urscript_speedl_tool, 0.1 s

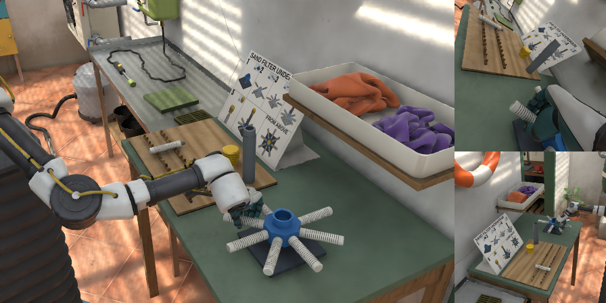R 30 767 902, 8 99 12, 26 -14 96, 18, tips 15 29 124, 21 61 126, 5 62 125, -13 61 122, -27 59 110. Base. Camera 832, 0 53 85, 100 1 0

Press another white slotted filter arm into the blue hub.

speedl(in_tool([0.025, 0.000, 0.002, 0.00, 0.00, 0.00]), a=5)
rq_move(247)
set_thumb([0.000, 0.000, 0.000])
set_index([0.000, 0.000, 0.000])
set_middle([0.000, 0.000, 0.000])
set_ring([0.000, 0.000, 0.000])
set_little([0.000, 0.000, 0.000])
set_base([0.000, 0.000, 0.00])
